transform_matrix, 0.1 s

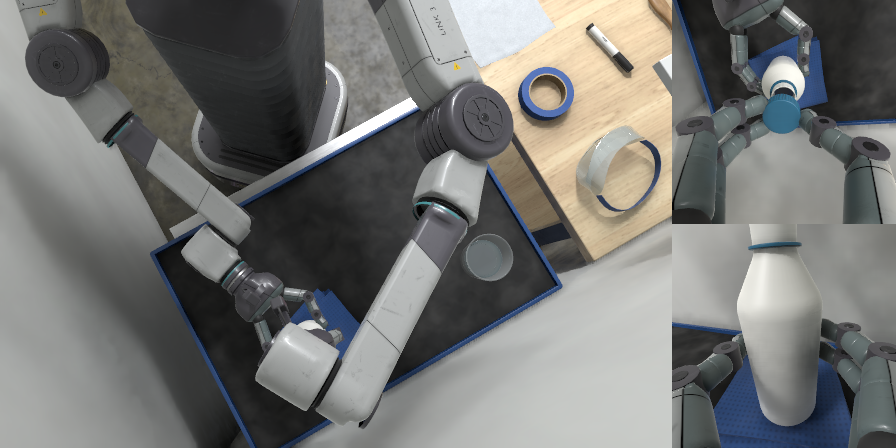R 618 347 99, 42 91 -3, 91 -42 0, 55, tips 0 -37 145, 12 35 147, -12 35 146. L 621 354 232, 0 0 -100, -63 78 0, 24, tips 0 20 144, 12 -22 146, -12 -19 146. Camera 537 373 1112, -13 -3 -99, -27 96 0
right matrix: 0.017 0.906 0.424 0.618 0.028 -0.424 0.905 0.347 0.999 -0.003 -0.032 0.099; gripper: 0.055; thumb: 0.000 -0.037 0.145; index: 0.012 0.035 0.147; middle: -0.012 0.035 0.146
left matrix: -0.779 -0.627 0.002 0.621 -0.627 0.779 0.004 0.354 -0.004 0.002 -1.000 0.232; gripper: 0.024; thumb: 0.000 0.020 0.144; index: 0.012 -0.022 0.146; middle: -0.012 -0.019 0.146

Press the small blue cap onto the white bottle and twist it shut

right matrix: 0.017 0.906 0.424 0.618 0.029 -0.424 0.905 0.347 0.999 -0.003 -0.033 0.099; gripper: 0.040; thumb: 0.000 -0.009 0.138; index: 0.012 0.012 0.141; middle: -0.012 0.012 0.141
left matrix: -0.779 -0.626 0.022 0.619 -0.627 0.779 -0.009 0.354 -0.012 -0.021 -1.000 0.220; gripper: 0.009; thumb: 0.000 0.004 0.138; index: 0.012 -0.007 0.141; middle: -0.012 -0.008 0.142
